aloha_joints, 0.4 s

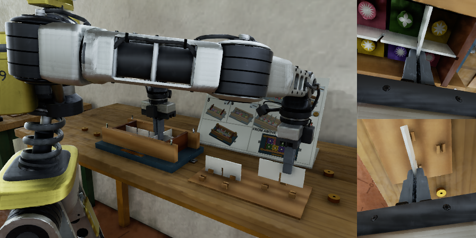R joints 85 24 -98 62 90 -79 -92, 563 -163 922, 0 0 -100, 76 65 0, 3. L joints 89 53 -112 133 -107 74 -57, 301 177 909, 1 -1 -100, 65 -76 1, 3. Torso joints 461. Base. Camera 142 -687 1233, 24 93 -29, 97 -26 0
[1.549, 0.923, -1.951, 2.318, -1.863, 1.286, -0.991, 0.03, 1.477, 0.411, -1.704, 1.078, 1.573, -1.382, -1.610, 0.03, 0.461, 0.000, 0.000, 0.000]

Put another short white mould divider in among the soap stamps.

[1.534, 0.918, -1.958, 2.309, -1.882, 1.277, -0.988, 0.00, 1.477, 0.410, -1.704, 1.076, 1.574, -1.382, -1.611, 0.00, 0.461, 0.000, 0.000, 0.000]
